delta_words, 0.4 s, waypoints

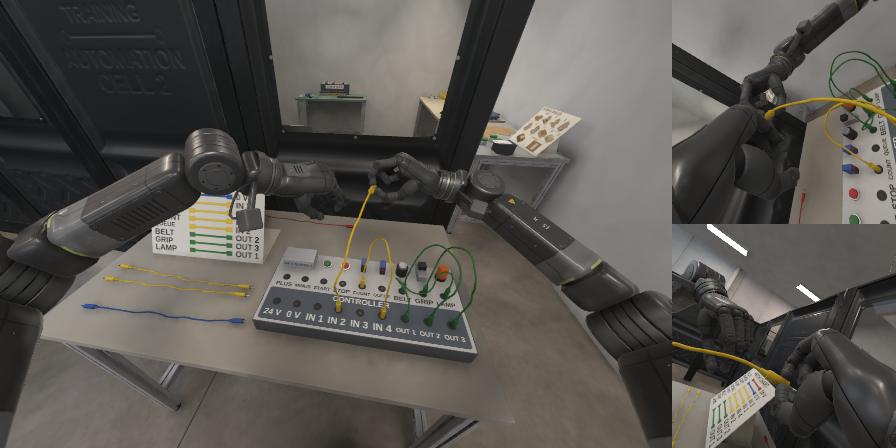R 77 236 442, -86 50 13, -46 -86 23, 2, tips 17 33 107, 19 56 109, 7 45 63, -10 43 56, -22 42 51. L -16 258 381, 26 89 38, -89 37 -25, 11, tips 15 -28 124, 15 -66 125, 6 -43 74, -10 -40 66, -22 -39 60. Base. Head 0 34. Camera 1385, 0 61 79, 100 0 0

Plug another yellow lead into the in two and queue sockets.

R left 12 down 45 near 15 tipnear 21 ccw 4 tipright 4 close 2t502517489i502486490m500500500r500499501l500500500 L right 58 up 13 away 11 tipaway 15 cw 10 tipleft 1 open 1t500500500i499500500m500500500r500500500l500500500 B500500500 E500500
